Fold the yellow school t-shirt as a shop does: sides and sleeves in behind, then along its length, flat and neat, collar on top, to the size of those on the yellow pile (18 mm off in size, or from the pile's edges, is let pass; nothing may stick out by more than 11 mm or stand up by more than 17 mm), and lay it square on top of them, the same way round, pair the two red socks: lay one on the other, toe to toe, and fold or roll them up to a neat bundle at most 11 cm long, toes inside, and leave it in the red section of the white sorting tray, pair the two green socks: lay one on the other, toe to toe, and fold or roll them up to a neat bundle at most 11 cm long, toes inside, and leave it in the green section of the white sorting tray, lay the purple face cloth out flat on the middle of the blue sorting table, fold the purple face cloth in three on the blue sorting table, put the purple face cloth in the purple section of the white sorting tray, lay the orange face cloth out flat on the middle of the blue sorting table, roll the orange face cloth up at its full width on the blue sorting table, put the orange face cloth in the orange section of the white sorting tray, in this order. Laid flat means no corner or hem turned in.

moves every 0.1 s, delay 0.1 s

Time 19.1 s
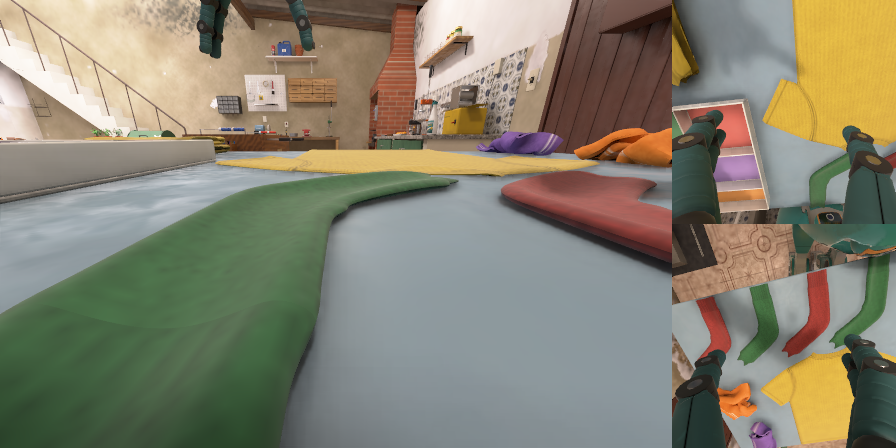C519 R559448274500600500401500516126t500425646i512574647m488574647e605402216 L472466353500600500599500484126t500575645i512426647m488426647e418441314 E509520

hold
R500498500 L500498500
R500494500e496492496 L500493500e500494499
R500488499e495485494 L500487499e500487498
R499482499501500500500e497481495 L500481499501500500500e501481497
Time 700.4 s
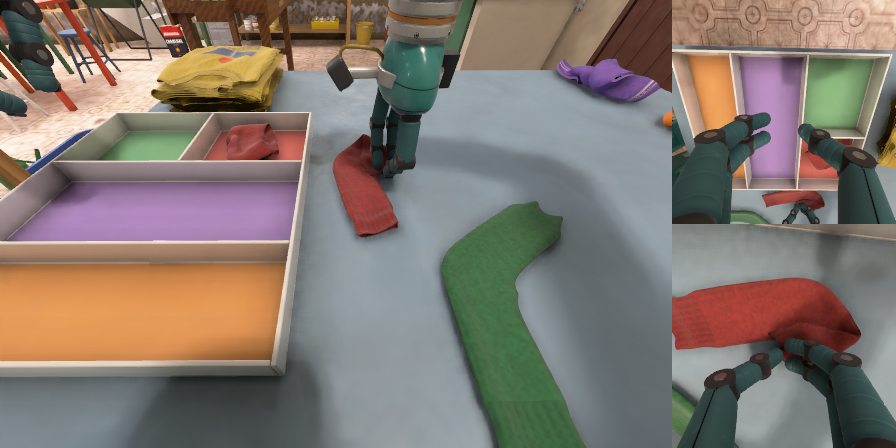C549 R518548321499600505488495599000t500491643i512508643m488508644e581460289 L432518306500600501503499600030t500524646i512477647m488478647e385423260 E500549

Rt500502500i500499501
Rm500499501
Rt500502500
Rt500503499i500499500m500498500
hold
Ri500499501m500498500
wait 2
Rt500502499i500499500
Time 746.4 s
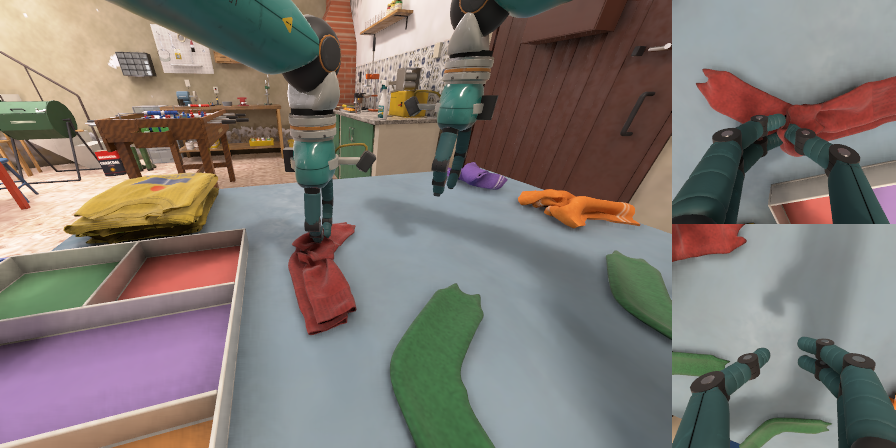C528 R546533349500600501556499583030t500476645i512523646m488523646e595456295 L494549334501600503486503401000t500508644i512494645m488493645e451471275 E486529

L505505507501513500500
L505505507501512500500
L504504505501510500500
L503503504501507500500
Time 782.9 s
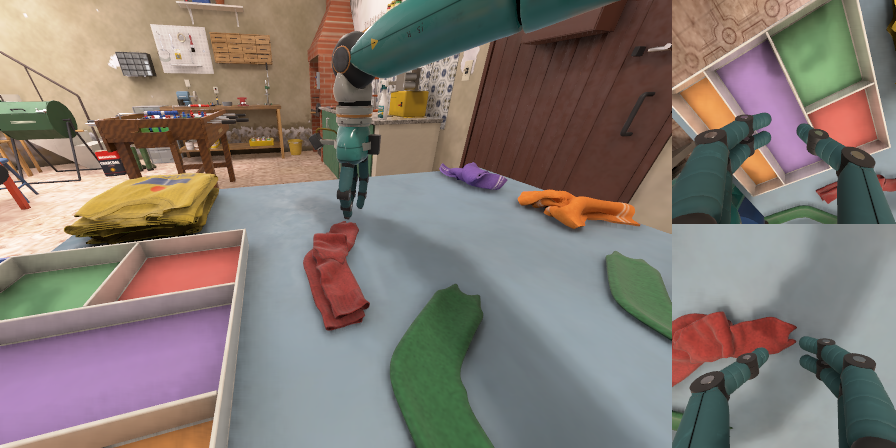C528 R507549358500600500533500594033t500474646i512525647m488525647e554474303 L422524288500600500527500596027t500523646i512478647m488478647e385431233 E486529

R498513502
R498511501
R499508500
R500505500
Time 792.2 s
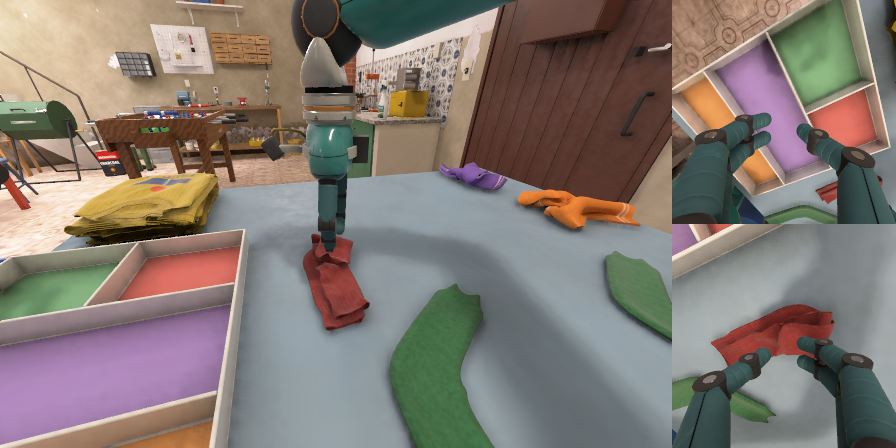C528 R498543324500600500507500600028t500477646i512522647m488522647e567464303 L422524288500600500527500596027t500523646i512478647m488478647e385431233 E486529

R502497515497504501500
R503497520497505501500
R504497521496506500500
R505497520496506500500
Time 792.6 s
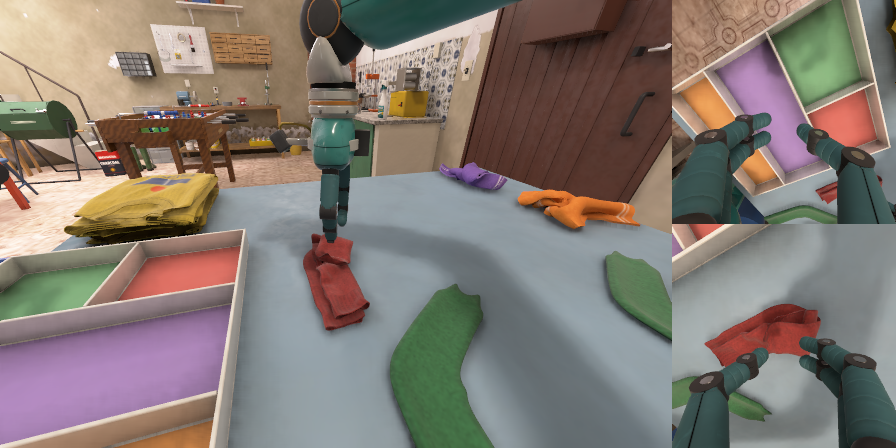C528 R500542332499600496513504599034t500474646i512525647m488525647e565465303 L422524288500600500527500596027t500523646i512478647m488478647e385431233 E486529

R504497518497505501500
R504497515498504501500
R502498512498504500500
R501499508
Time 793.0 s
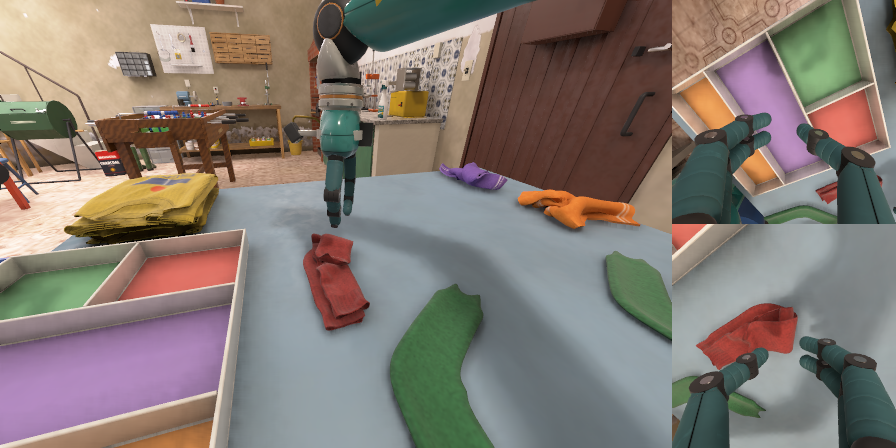C528 R501540339498600491520509598034t500474646i512525647m488525647e563467303 L422524288500600500527500596027t500523646i512478647m488478647e385431233 E486529

hold
hold
hold
R499502500500502500500
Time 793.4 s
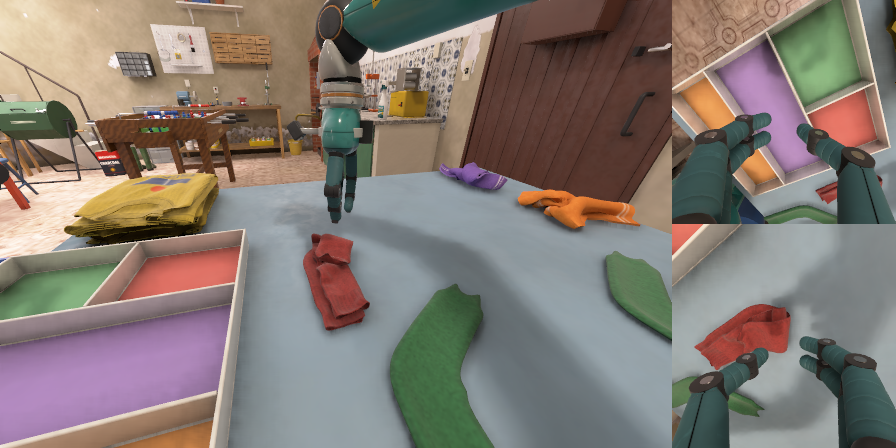C528 R501540340498599490521510597034t500474646i512525647m488525647e562467303 L422524288500600500527500596027t500523646i512478647m488478647e385431233 E486529

R497505499499503501500
R495510498498503501500
R495512497498504501500
R496513497499505500500
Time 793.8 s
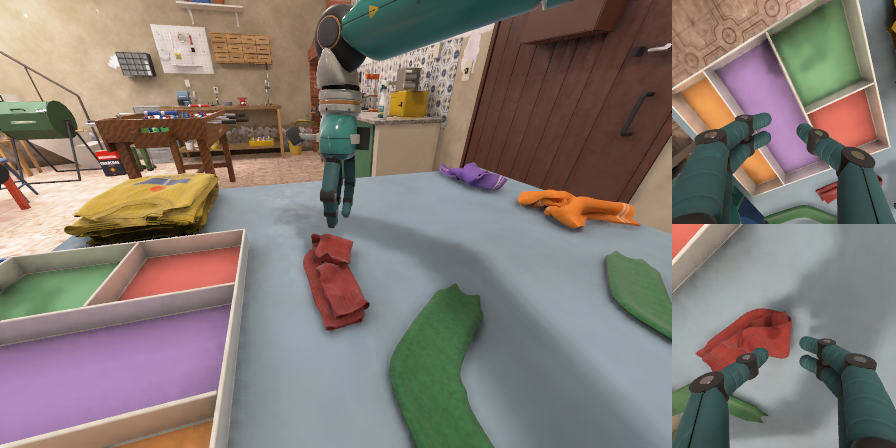C528 R500543339497599489525512596034t500474646i512525647m488525647e561468303 L422524288500600500527500596027t500523646i512478647m488478647e385431233 E486529

R497513498499505500500
R498513499499504501500
R499512500499503501500
R500511501
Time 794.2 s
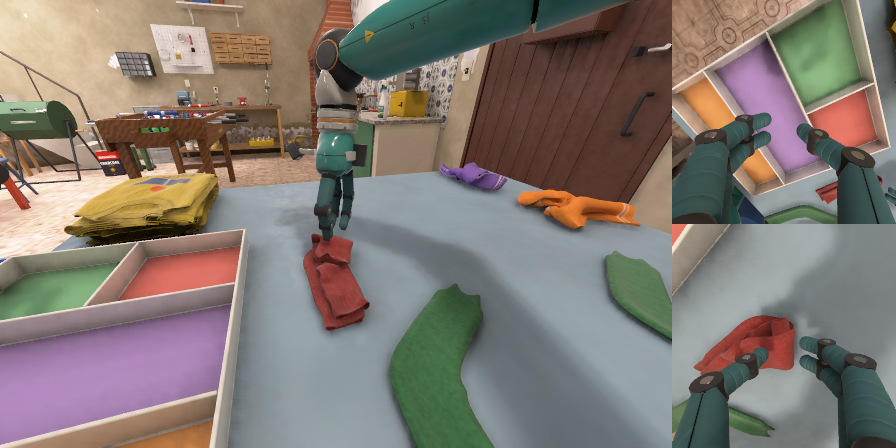C528 R499549339495599487532514594034t500474646i512525647m488525647e560473303 L422524288500600500527500596027t500523646i512478647m488478647e385431233 E486529

R500510500e496502500
R499508500
R499505500
R500504500
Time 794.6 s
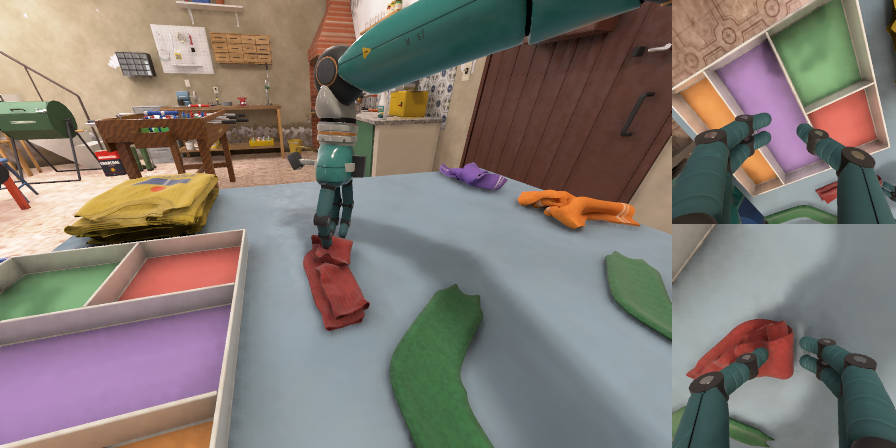C528 R499552339495599487532514594034t500474646i512525647m488525647e559474303 L422524288500600500527500596027t500523646i512478647m488478647e385431233 E486529

hold
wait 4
R500501500
R500502499
R500503499
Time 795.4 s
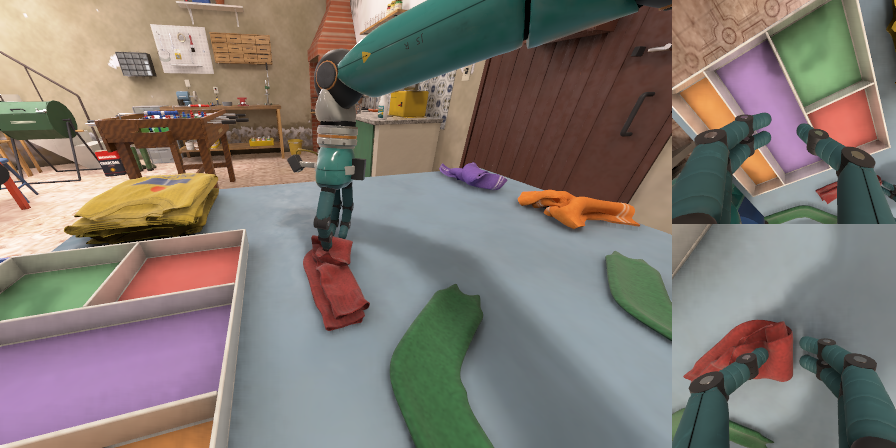C528 R499553339495599487532514594034t500474646i512525647m488525647e559474303 L422524288500600500527500596027t500523646i512478647m488478647e385431233 E486529

R500503500
R500503500
Rt500499500
R500502499
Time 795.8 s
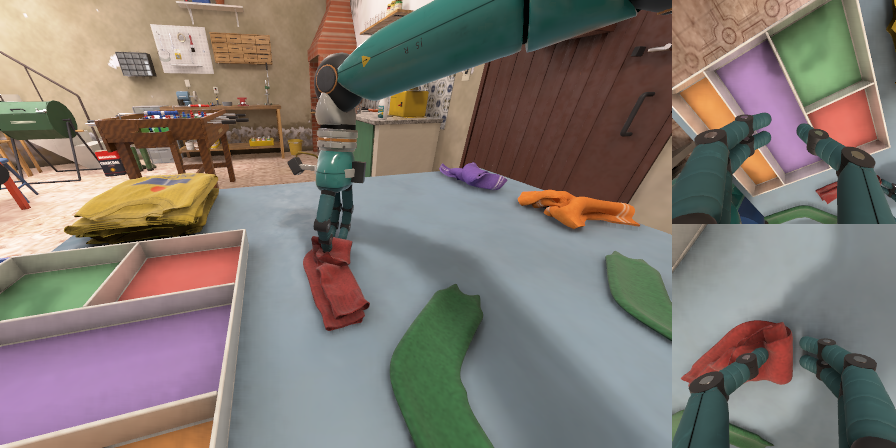C528 R499555339495599487532514594034t500474645i512525647m488525647e559475303 L422524288500600500527500596027t500523646i512478647m488478647e385431233 E486529

R500502499
R500502500
hold
Ri500501500m500501500
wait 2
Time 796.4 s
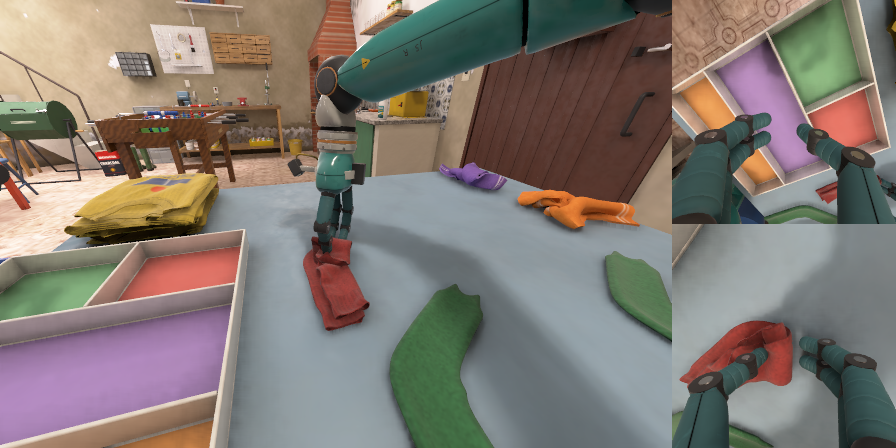C528 R499555339495599487532514594034t500474645i512525647m488525646e558475303 L422524288500600500527500596027t500523646i512478647m488478647e385431233 E486529

hold
Rt500502500i500499500m500499500
R499501499499500500500t500503500i500498500m500498500
R499502498t500506498i500495499m500495499
R499502498498500500500t500508498i500493499m500494499
R500501498498500500500t500506499i500495499
R499501498t500506499i500495499m500495499
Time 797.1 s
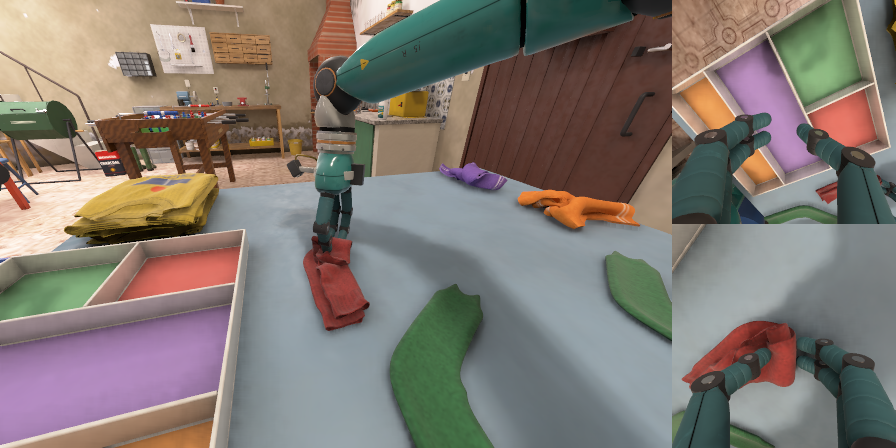C528 R498555338495599485532516593023t500480644i512520646m488520646e558476303 L422524288500600500527500596027t500523646i512478647m488478647e385431233 E486529

R500501498t500506499i500495499m500495499
R500501498
R500501499t500505499i500496500m500496500
R499502498i500497500
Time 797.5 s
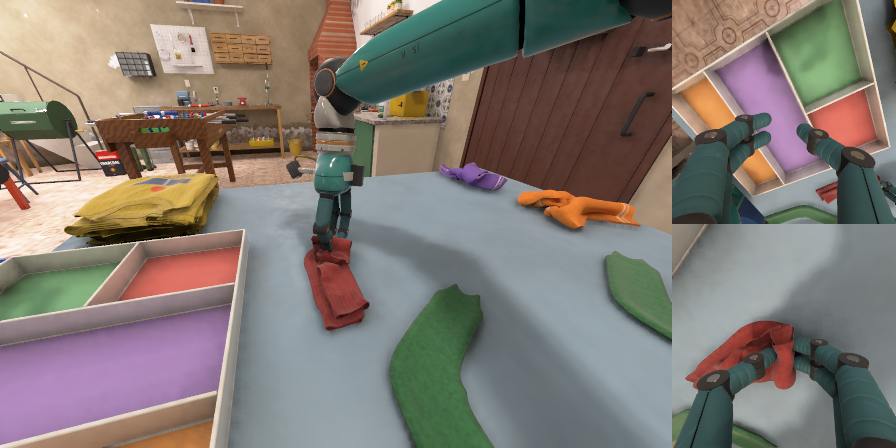C528 R498555337495599484532517593014t500484643i512516645m488516645e558476303 L422524288500600500527500596027t500523646i512478647m488478647e385431233 E486529

R499502498t500504499i500497499m500497499
R499502498t500504499i500497499m500497499
R499502498m500497499
R499502498
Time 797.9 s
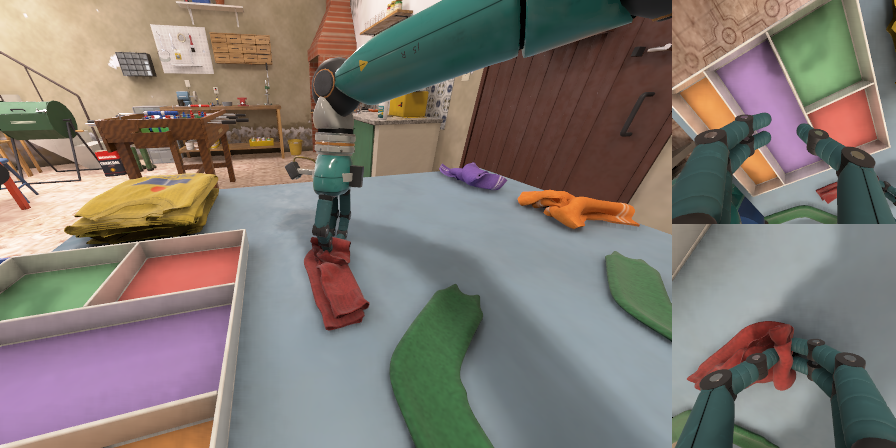C528 R498555336495599484532517593008t500487643i512513645m488513644e558476303 L422524288500600500527500596027t500523646i512478647m488478647e385431233 E486529

R500502498i500498500
R499502498t500502500m500498500
R499502498i500497500
R499501498t500502500m500497500
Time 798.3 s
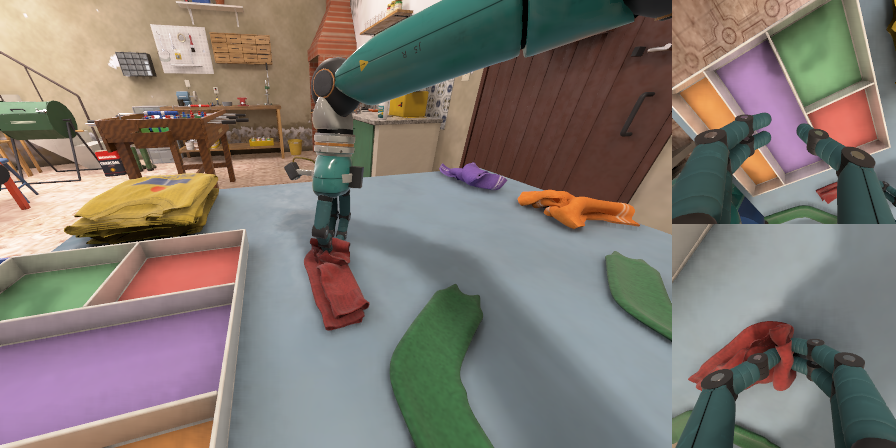C528 R497555335495599484532516593007t500489642i512513645m488513645e558476303 L422524288500600500527500596027t500523646i512478647m488478647e385431233 E486529

Rt500502500
R500502499i500497499m500496499
Rt500503499i500496499
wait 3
Rm500496499
hold
R500499500501499500500
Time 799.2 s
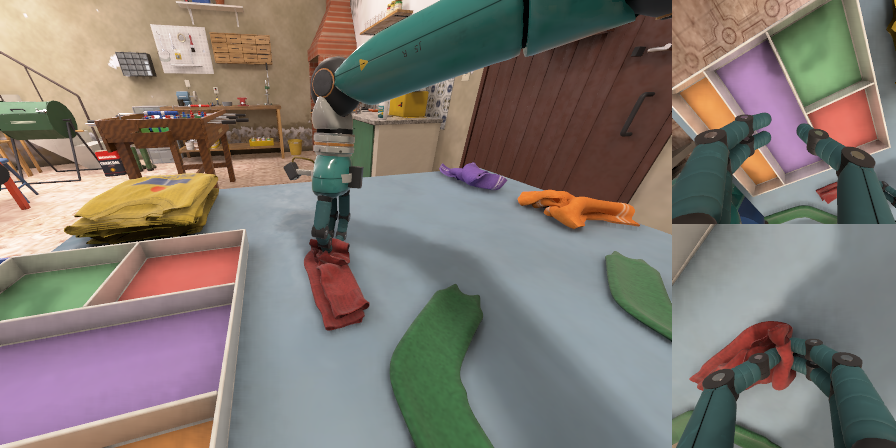C528 R497555335495599484532516593006t500489643i512511645m488512645e559476303 L422524288500600500527500596027t500523646i512478647m488478647e385431233 E486529

R500496498503496500500
R499494495505493500500
R500491493506492499500
R500488493507492499500
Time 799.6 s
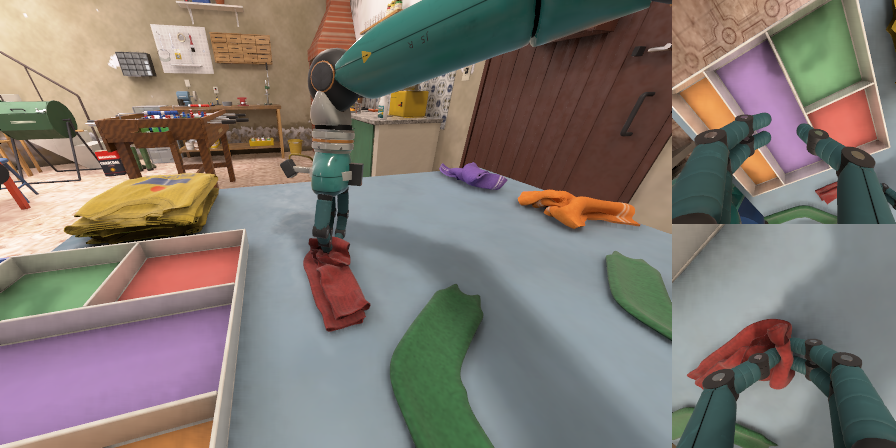C528 R497553333496599490524510596005t500489643i512511645m488512645e561472303 L422524288500600500527500596027t500523646i512478647m488478647e385431233 E486529

R500488491507492500500t500504499
R500490489507492500500
R500492487507492500500
R500494486506493500500i500496499m500496499
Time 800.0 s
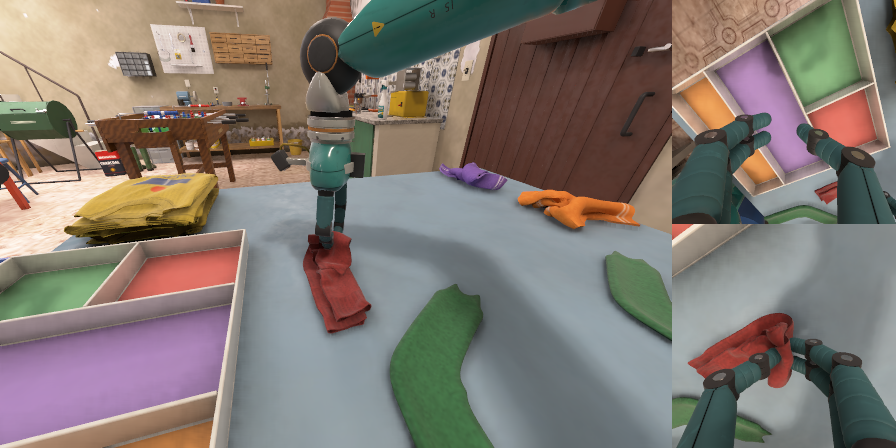C528 R497548329497600501512499599005t500489643i512511645m488512645e565467303 L422524288500600500527500596027t500523646i512478647m488478647e385431233 E486529

R501496485506493499500
R501497485507492499500
R501498485507492500500t500504499
R502500486506492500500
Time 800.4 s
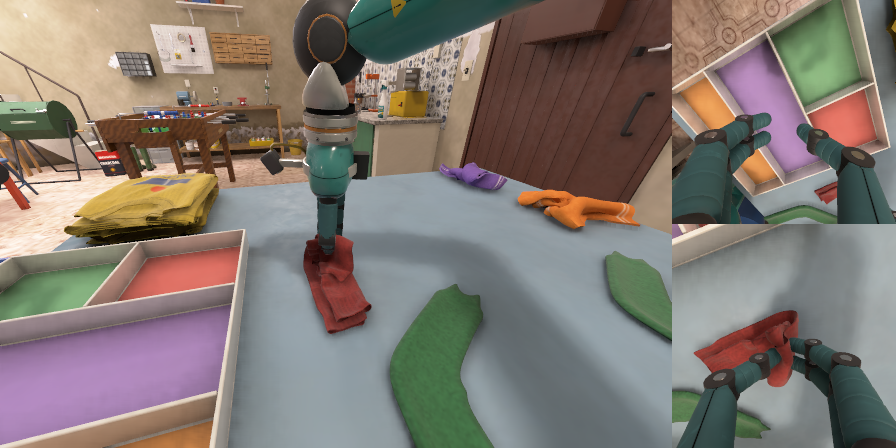C528 R498547323497599511501489599005t500489643i512511646m488511646e568463303 L422524288500600500527500596027t500523646i512478647m488478647e385431233 E486529

R501503487506492499500m500495499
R500505489507492499500i500496499
R500506490507492500500t500505498
R501507492507492500500i500495498m500495498
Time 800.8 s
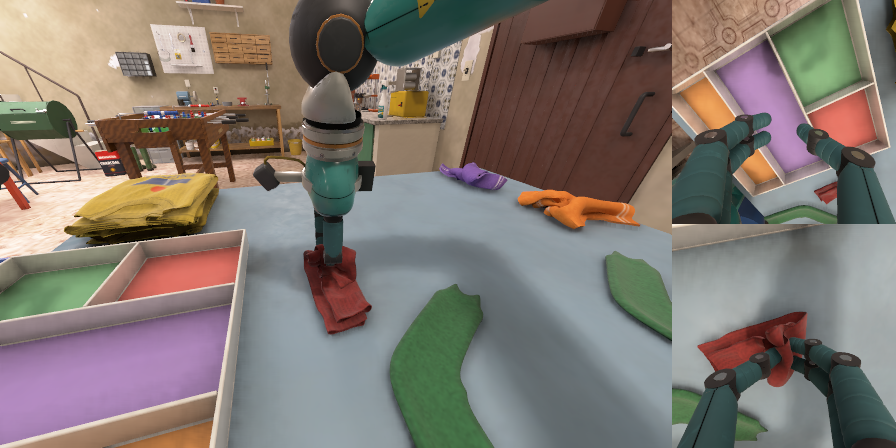C528 R498548318496598521489479597004t500489644i512511646m488511646e569463303 L422524288500600500527500596027t500523646i512478647m488478647e385431233 E486529

R502508495507492500500
R502508496506493500500
R501505498504496500500
hold
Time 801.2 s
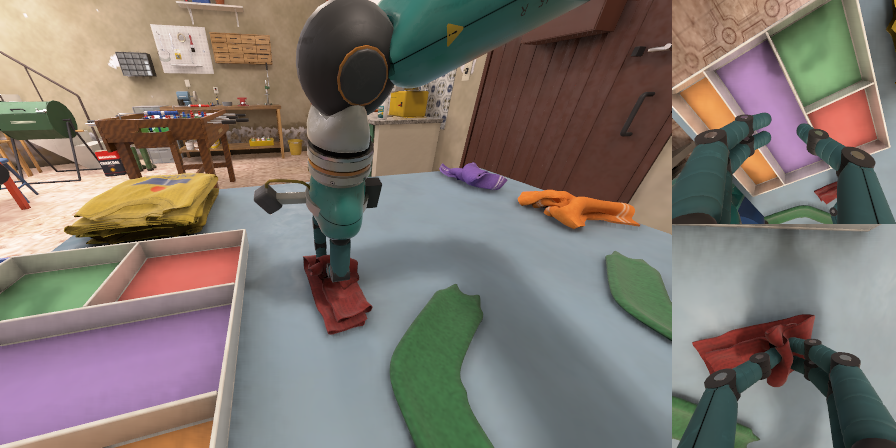C528 R498551317494596529480471594004t500489644i512511646m488511646e570464303 L422524288500600500527500596027t500523646i512478647m488478647e385431233 E486529

hold
R500501500499500499500
R500501499497500499500t500504499i500496499m500496499
R500500499494500499500t500499501i500501500m500500499
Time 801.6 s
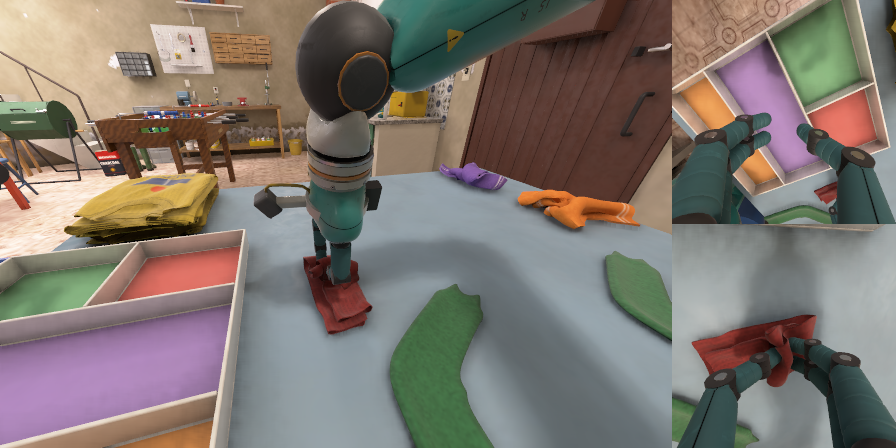C528 R498552317494596527480472594004t500489644i512511646m488511646e569464303 L422524288500600500527500596027t500523646i512478647m488478647e385431233 E486529

R501500499492500498500t500494501i500505500m500505500
R501500499492500498500t500493501i500506500m500506500
R500500498492500498500t500490501i500509501m500508501
R500499498492500498500t500494501i500506501m500505501
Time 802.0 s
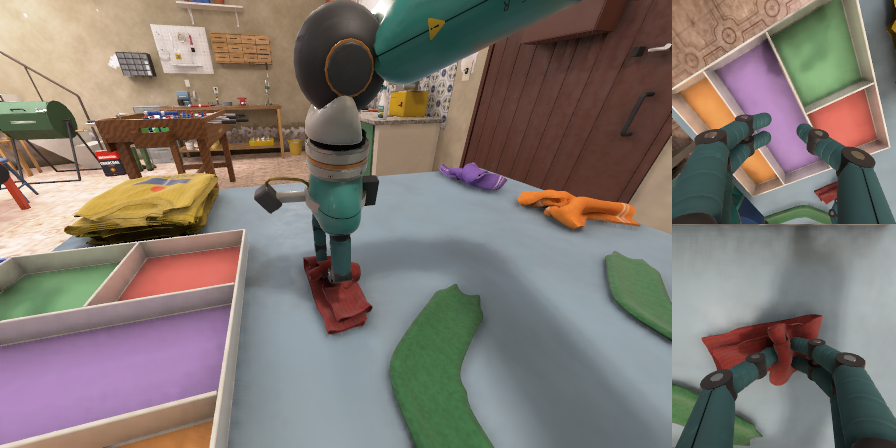C528 R499552316497599516479484597018t500482645i512517646m488517646e569464303 L422524288500600500527500596027t500523646i512478647m488478647e385431233 E486529

R500500498492500498500t500495500i500506500m500505500
R500500497492500499500t500497500i500504500m500504500
R501500497492500499500t500497500m500504500
R501499497493500498500i500502500e496499500
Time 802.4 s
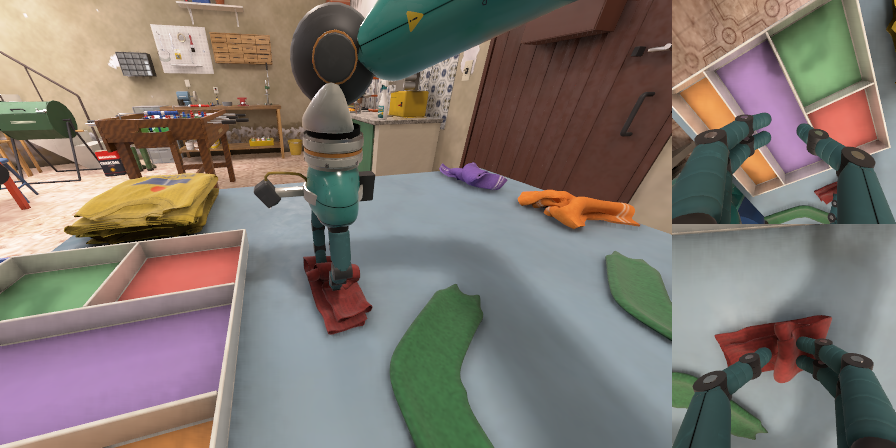C528 R499551314499600504479496598028t500477646i512522646m488522647e568465303 L422524288500600500527500596027t500523646i512478647m488478647e385431233 E486529

R500499494
R500497493498500500500
R502496492499500500500
R502493493
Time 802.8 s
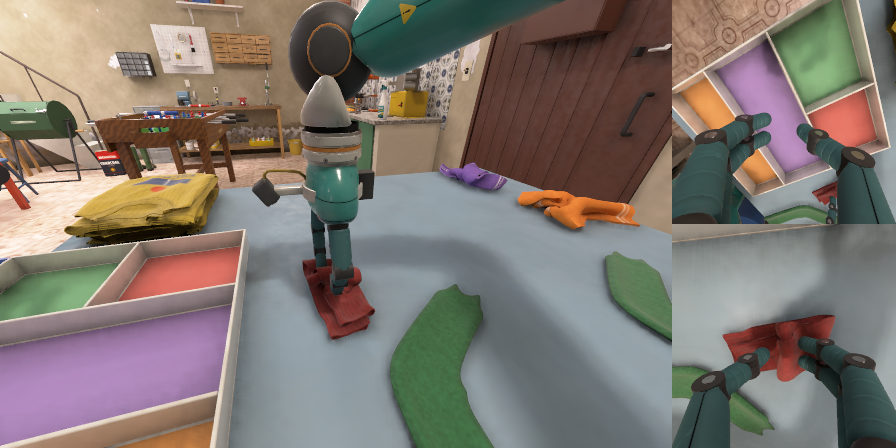C528 R499551312500600499479501598031t500476646i512523646m488523647e568464303 L422524288500600500527500596027t500523646i512478647m488478647e385431233 E486529

R501490496
R500486500
R499483506
R498482510
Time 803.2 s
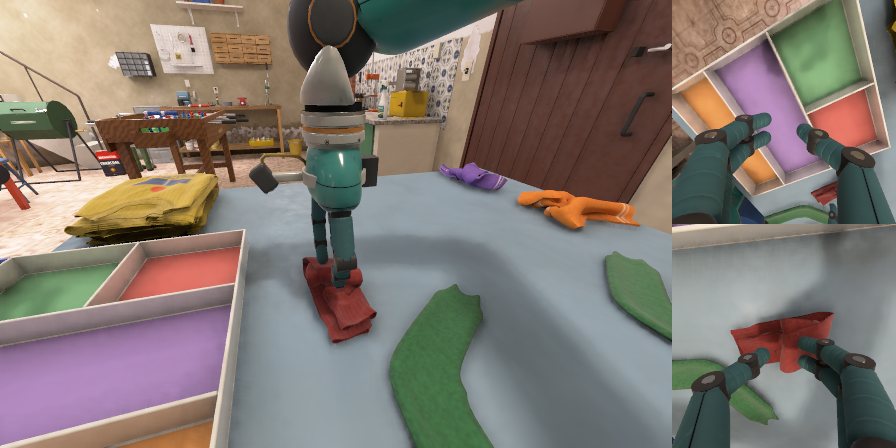C528 R499545311500600500479500598031t500476646i512523646m488523647e569461303 L422524288500600500527500596027t500523646i512478647m488478647e385431233 E486529

R499488509
hold
R500500500
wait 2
R500500503499500500500t500497500i500503500m500503500
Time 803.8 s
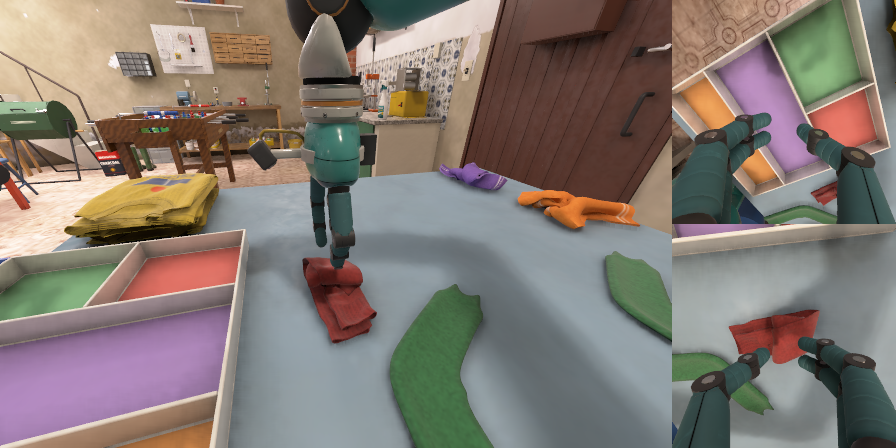C528 R499541314500600500479500598031t500476646i512523646m488523647e569459303 L422524288500600500527500596027t500523646i512478647m488478647e385431233 E486529

R499499508498501500500
R499497513496502499500m500502500
R498497515495502499500
R497497517495502499500
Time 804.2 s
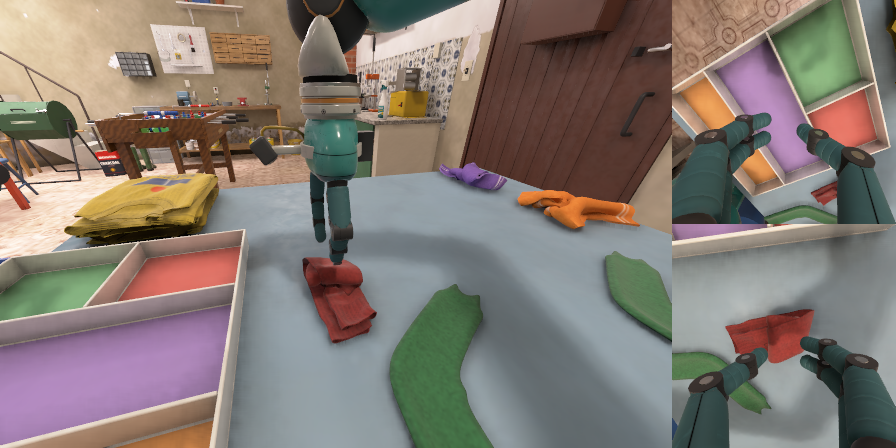C528 R499541317501600495481505598036t500473646i512526646m488526647e567460303 L422524288500600500527500596027t500523646i512478647m488478647e385431233 E486529

R497497517495502499500
R498496516496501499500
R499497513496501499500
R499498509497501500500
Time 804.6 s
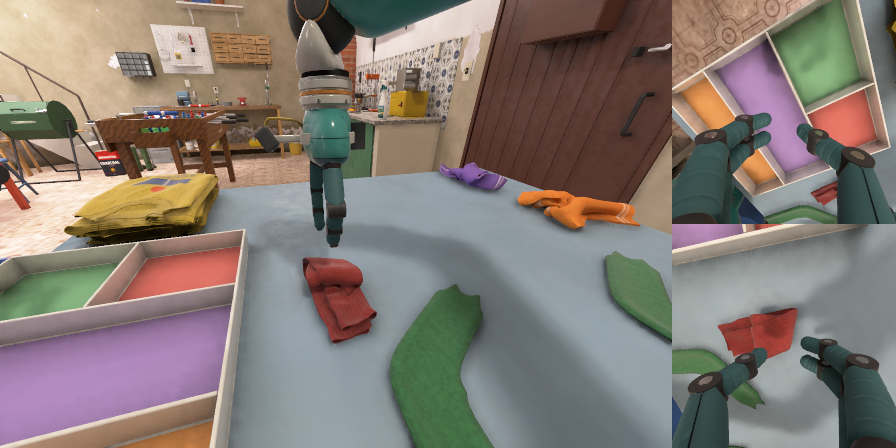C528 R498539324502599488483512598036t500473646i512526646m488526647e563462303 L422524288500600500527500596027t500523646i512478647m488478647e385431233 E486529

R499499506498501500500
hold
hold
hold
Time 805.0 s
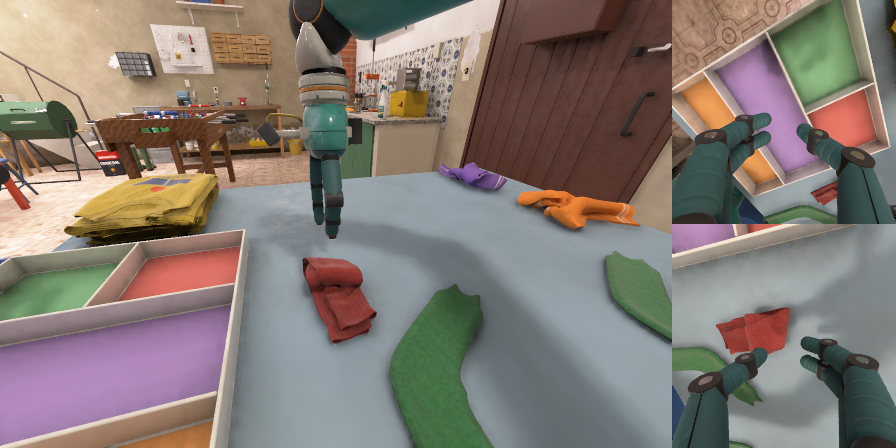C528 R498539326502599485484515598036t500473646i512526646m488526647e562463303 L422524288500600500527500596027t500523646i512478647m488478647e385431233 E486529

R500502500500501500500m500501500
R500504499499501500500
R500508497498502500500
R500510497497503499500
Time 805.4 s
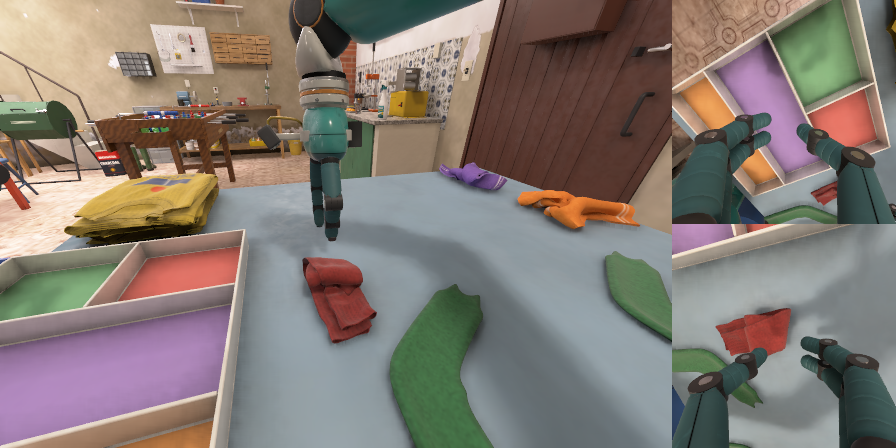C528 R497541325502599484486516598036t500473646i512526646m488527647e561464303 L422524288500600500527500596027t500523646i512478647m488478647e385431233 E486529

R500511497497503499500
R499511497497502500500
R499512497498502500500
R500511498498502500500
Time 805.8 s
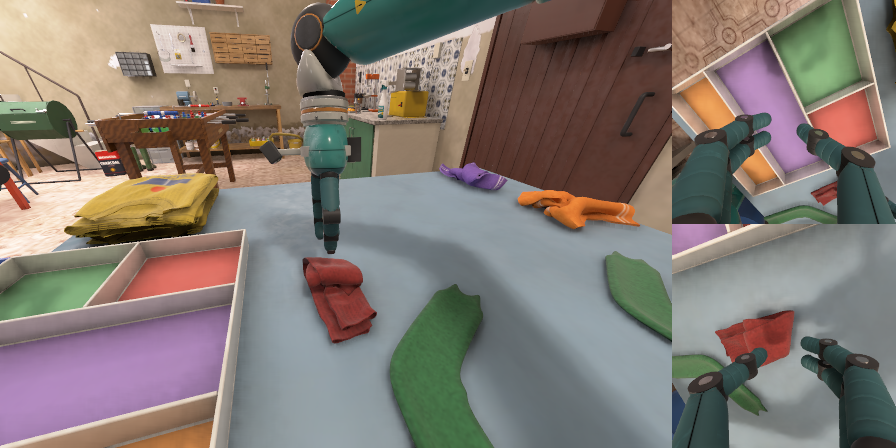C528 R497545324502598480490520597036t500473646i512526646m488527647e560468303 L422524288500600500527500596027t500523646i512478647m488478647e385431233 E486529

R500511499
R500511499499501500500
R501511499
R501510499
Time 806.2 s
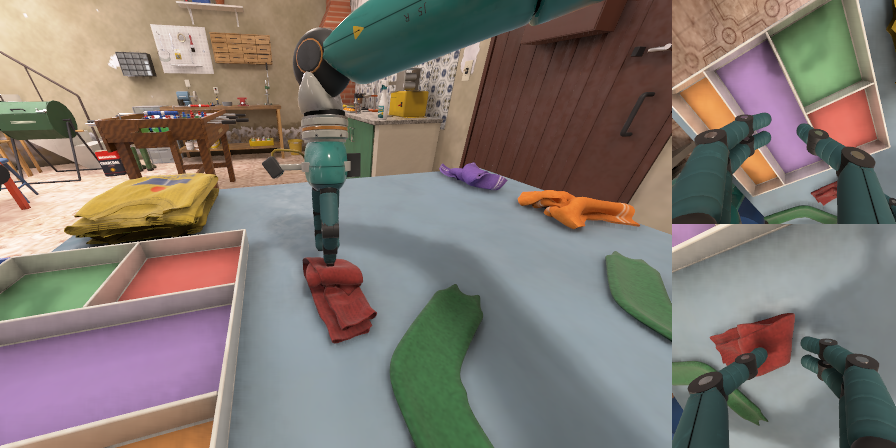C528 R497550323502598478491522597037t500473646i512526646m488527647e560471303 L422524288500600500527500596027t500523646i512478647m488478647e385431233 E486529

R500508500
R499505500
R500503500
hold
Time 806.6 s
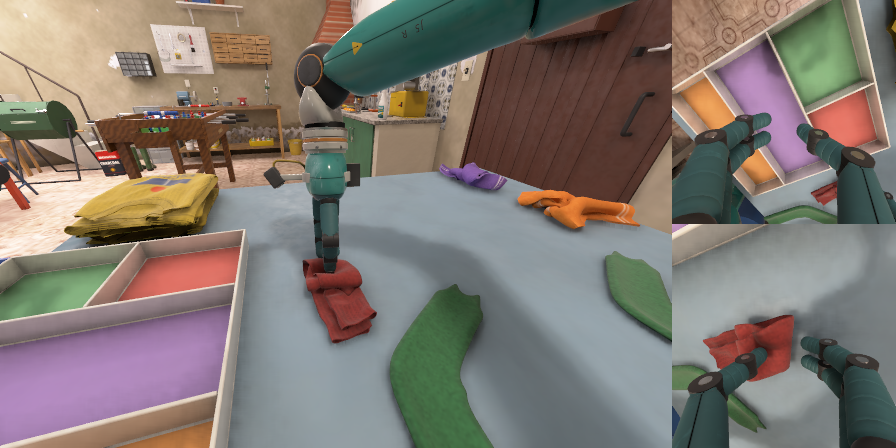C528 R497552323502598478491522597037t500473646i512526646m488527647e559472303 L422524288500600500527500596027t500523646i512478647m488478647e385431233 E486529

hold
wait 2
R500501500
R500502500
R500503500
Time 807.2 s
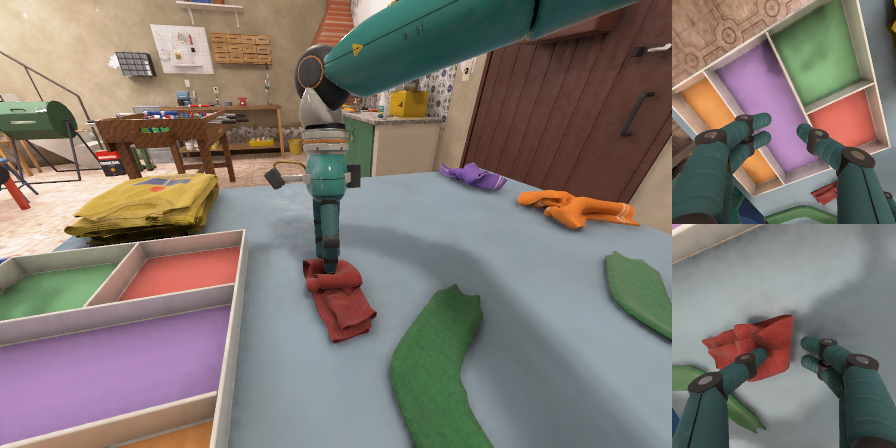C528 R497553323502598478491522597037t500473646i512526646m488527647e559473303 L422524288500600500527500596027t500523646i512478647m488478647e385431233 E486529

R500503499
hold
R500502500
R500502500t500500499
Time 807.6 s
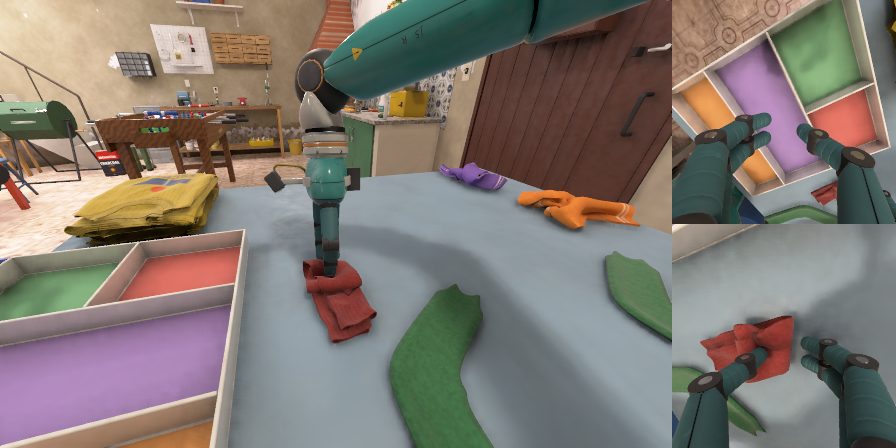C528 R497554323502598478491522597037t500473646i512526646m488527647e559473303 L422524288500600500527500596027t500523646i512478647m488478647e385431233 E486529

R500502500
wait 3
Ri500499500m500499500
R500501499499500500500t500503500i500497500m500496499
R500501498497500499500t500503501i500496500m500495500
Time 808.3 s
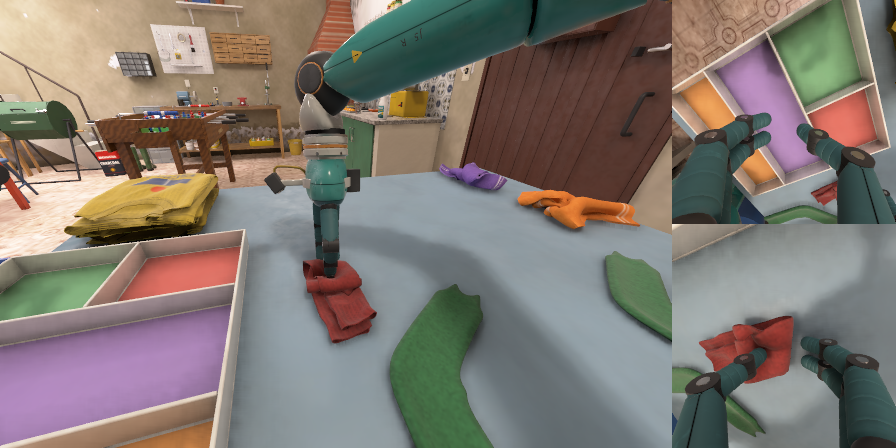C528 R497554323502597478491522597037t500472645i512526646m488526647e559473303 L422524288500600500527500596027t500523646i512478647m488478647e385431233 E486529

R500501498497500499500t500503501
R500500498498500500500t500504500i500496500m500496500
R500500498t500505500
R500500497t500505500i500496500m500496500 L500500500
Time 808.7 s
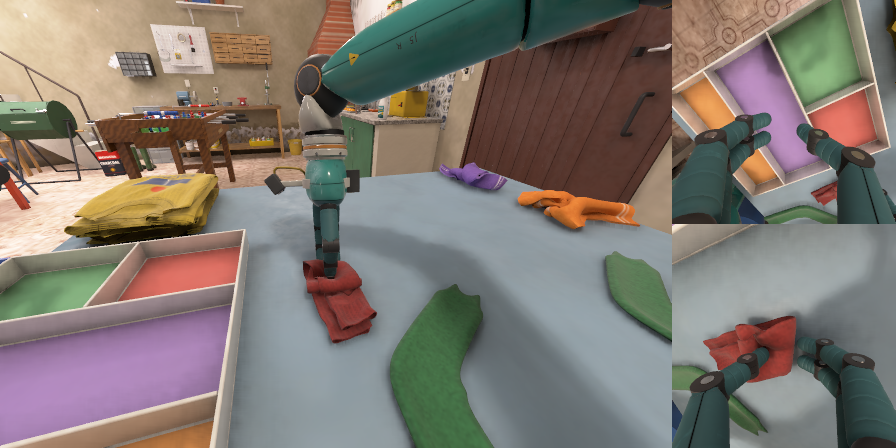C528 R498554322502597474492526596028t500476645i512522646m488521647e558474303 L422524288500600500527500596027t500523646i512478647m488478647e385431233 E486529

Rt500504500i500496500
R501501498t500504500i500496500m500495500
Rt500502500i500499500m500499500
R500502498t500503499i500498499m500497499
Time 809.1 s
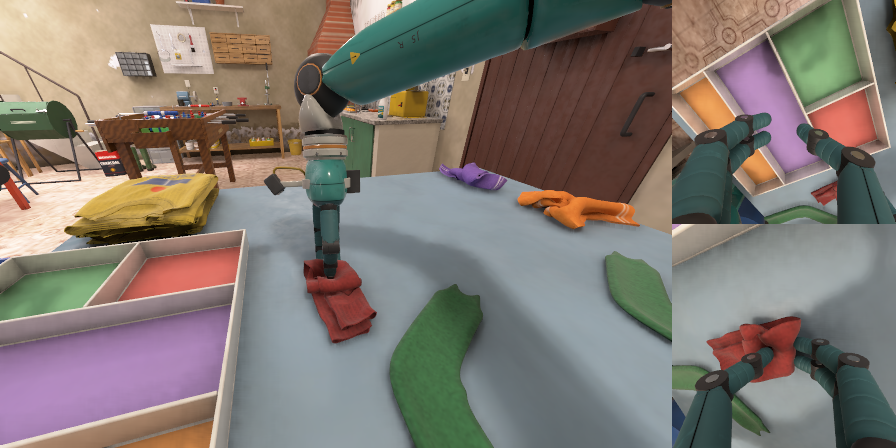C528 R498554321502597474491526596020t500481645i512517646m488517647e559474303 L422524288500600500527500596027t500523646i512478647m488478647e385431233 E486529

R500502498t500507498i500495499m500495499
R501501497t500509497i500494498m500494498
R501501498
R500502498i500496499m500496499
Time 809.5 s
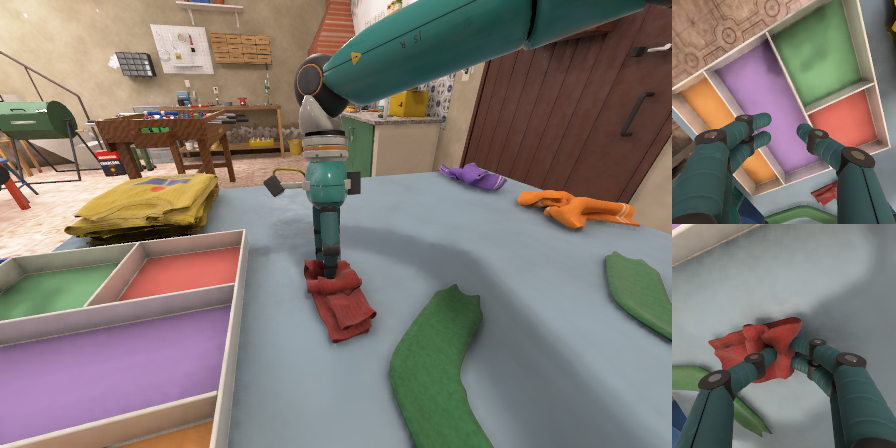C528 R498554320502597474491526596010t500486644i512514645m488513645e559474303 L422524288500600500527500596027t500523646i512478647m488478647e385431233 E486529

R500502498t500504499
Rt500504499i500497499
Ri500497499m500497499
Rt500504499
Ri500497499
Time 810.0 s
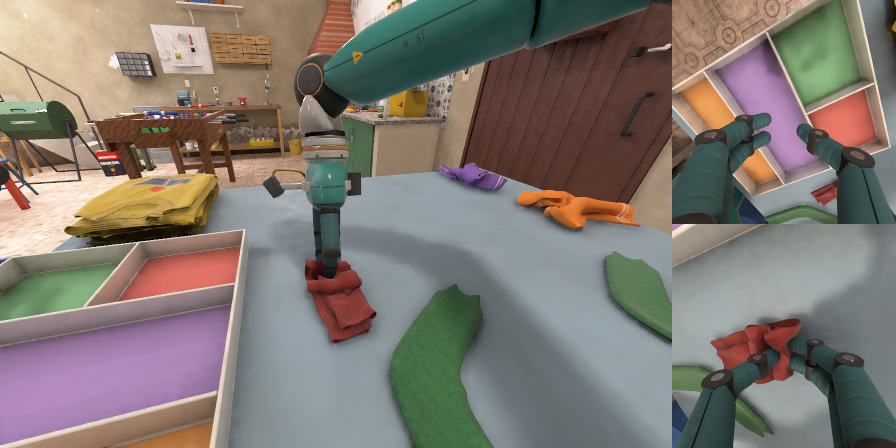C528 R498554319502597474491526596006t500488643i512512645m488510645e559474303 L422524288500600500527500596027t500523646i512478647m488478647e385431233 E486529

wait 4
R500500500
R501498499501500500500
R501496498502500500500
R501495498503500500500t500504499i500497500
R500494498503500501500
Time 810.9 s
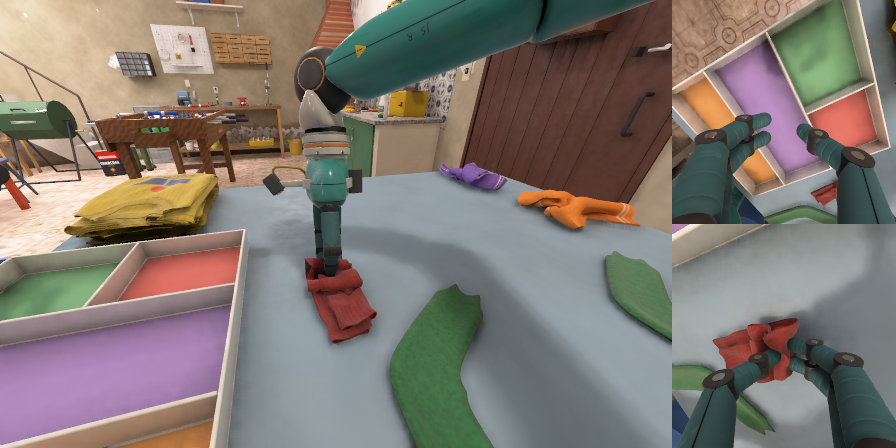C528 R498553319502597476491524597005t500489643i512511645m488510645e561472303 L422524288500600500527500596027t500523646i512478647m488478647e385431233 E486529

R500493498503500501500
R500493497504500500500t500504499i500496499m500497500
R500493497504500500500
R501493497504500501500m500496499
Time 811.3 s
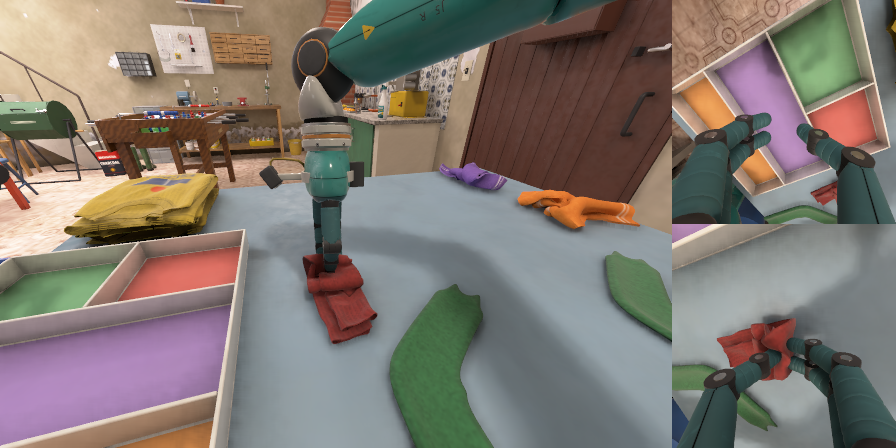C528 R498550318502598482491518598004t500489644i512510645m488511646e563469303 L422524288500600500527500596027t500523646i512478647m488478647e385431233 E486529

R502494497505500501500t500505499i500496499m500495499
R501495497504500500500t500505498
R500495497504500500500
R500496497t500506498i500495499m500495498
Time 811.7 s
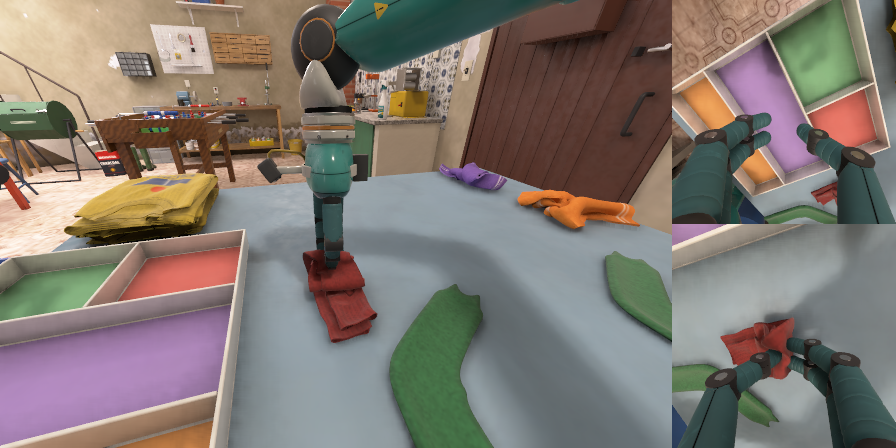C528 R498547317501599488491512599004t500489644i512510646m488510646e566466303 L422524288500600500527500596027t500523646i512478647m488478647e385431233 E486529

R500498498502500500500
R500499499
Ri500495498m500494498
hold
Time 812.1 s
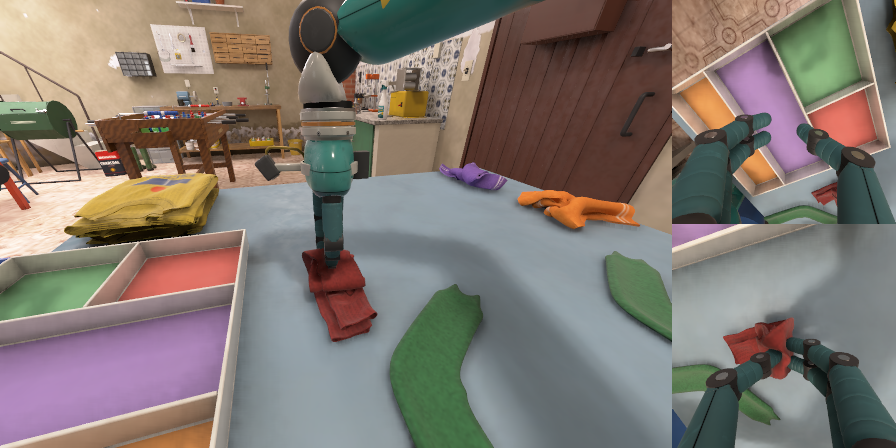C528 R498546316501600490491510599003t500490644i512510646m488510646e566465303 L422524288500600500527500596027t500523646i512478647m488478647e385431233 E486529

hold
R501499498501499500500
R502497495503498501500
R503495493505497501500i500495498
R503494491507497501500
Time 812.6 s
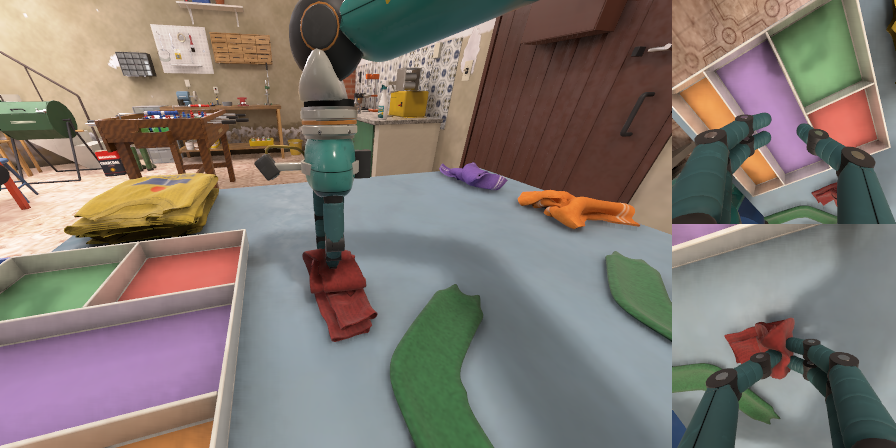C528 R499546315500600493489507599003t500489644i512510646m488510646e568463303 L422524288500600500527500596027t500523646i512478647m488478647e385431233 E486529

R503496489507496501500
R503498488507496501500
R503500487507496501500
R504499486507496501500
